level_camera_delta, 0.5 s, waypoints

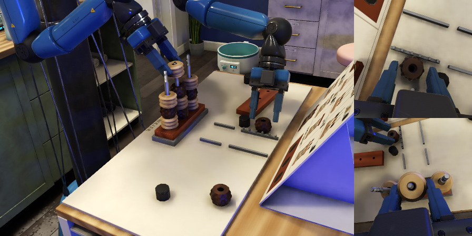R -41 374 906, 55 79 -25, -50 7 -86, 44. L 193 512 864, -21 84 -50, -92 0 39, 50. Base. Camera 559, -4 50 86, 100 7 0

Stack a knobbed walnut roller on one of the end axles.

R500500500500500500490 L499518500
